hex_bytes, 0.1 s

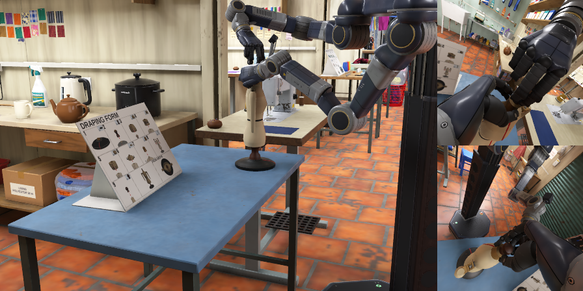R 134 129 1763, 0 100 0, 48 -1 -88, 27, tips 16 25 124, 24 67 126, 6 67 126, -10 40 66, -21 39 60. L 132 176 1759, 21 42 88, 97 0 -23, 27, tips 14 -24 124, 24 -65 126, 7 -67 125, -10 -43 56, -22 -42 51. Base. Camera 520, 0 24 97, 100 1 0

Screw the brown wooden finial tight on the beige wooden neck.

800800800800800800CA17F480D800800800800800800800800800800800800800800800800800800800E0A800800800800800800800800800800800800800800800800800800
